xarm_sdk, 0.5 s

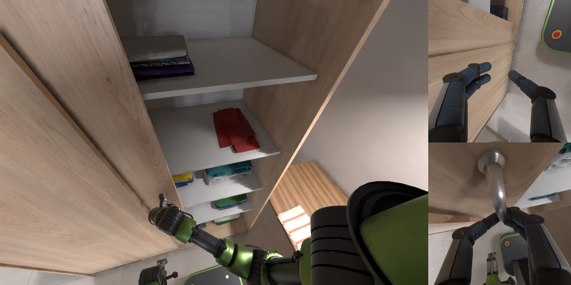R 446 132 1052, 55 -9 -83, -14 -99 1, 0, tips 0 -7 142, 12 4 144, -12 13 146. L 254 218 767, 50 0 -87, -87 0 -50, 29, tips 0 24 145, 12 -22 147, -12 -23 147. Base. Head -14 46. Camera 111 -20 1814, 67 -17 -72, -25 -97 0
right.set_servo_cartesian([445.9, 132.4, 1051.7, 179.2, -33.7, -7.4])
right.set_gripper_position(0)
right.move_thumb(0.0, -7.0, 142.1)
right.move_index(11.5, 4.2, 143.7)
right.move_middle(-11.5, 12.9, 146.0)
left.set_servo_cartesian([253.7, 217.7, 766.9, -150.2, 0.2, -90.2])
left.set_gripper_position(196)
left.move_thumb(0.0, 23.6, 145.5)
left.move_index(11.5, -22.5, 146.7)
left.move_middle(-11.5, -22.5, 146.7)
base.move(0.0, 0.0, 0.0)
head.move(-14.4, 45.8)

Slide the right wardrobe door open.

right.set_servo_cartesian([444.9, 148.6, 1053.2, 179.6, -33.9, -7.6])
right.move_thumb(0.0, 7.6, 133.6)
right.move_index(11.5, -4.9, 138.6)
right.move_middle(-11.5, -5.9, 138.6)
left.set_servo_cartesian([253.6, 217.8, 766.9, -150.1, 0.2, -90.2])
left.set_gripper_position(194)
left.move_thumb(0.0, 23.0, 145.4)
left.move_index(11.5, -21.7, 146.6)
left.move_middle(-11.5, -22.0, 146.6)
head.move(-14.3, 45.8)
